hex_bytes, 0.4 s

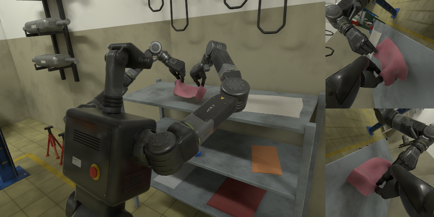R 168 297 1131, 20 90 38, -88 0 47, 0, tips 15 35 125, 17 52 126, 6 45 63, -10 43 56, -22 42 51. L 75 288 1226, 29 90 33, -76 0 65, 0, tips 13 -43 124, 16 -58 126, 7 -45 63, -10 -43 56, -22 -42 51. Camera 1289, -3 34 94, 100 9 0

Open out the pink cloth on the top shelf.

8037FD7EF800800800FFF8008008008008008008008008008008008008008008008027FD7FC800800800FFF800800800800800800800800800800800800800800800
